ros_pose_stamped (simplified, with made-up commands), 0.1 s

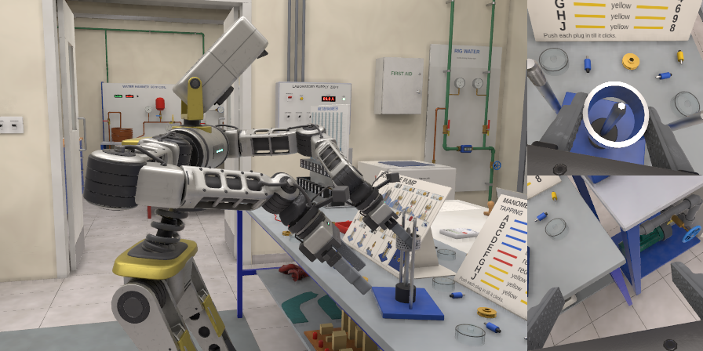R 453 -360 186, 72 0 -69, 0 -100 0, 110. L 593 -44 170, 72 4 -69, 6 -100 0, 56. Base. Camera 382 -1194 476, -12 98 -13, 99 13 1
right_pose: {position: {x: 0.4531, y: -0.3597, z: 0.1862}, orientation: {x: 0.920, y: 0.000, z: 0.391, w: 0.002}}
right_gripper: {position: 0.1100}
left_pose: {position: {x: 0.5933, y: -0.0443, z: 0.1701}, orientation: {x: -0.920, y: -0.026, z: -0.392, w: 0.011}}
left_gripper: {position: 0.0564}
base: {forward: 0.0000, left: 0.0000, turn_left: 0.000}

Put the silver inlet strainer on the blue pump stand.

right_pose: {position: {x: 0.4531, y: -0.3598, z: 0.1865}, orientation: {x: 0.920, y: 0.000, z: 0.391, w: 0.002}}
left_pose: {position: {x: 0.5933, y: -0.0443, z: 0.1281}, orientation: {x: -0.919, y: -0.026, z: -0.392, w: 0.011}}
left_gripper: {position: 0.0466}
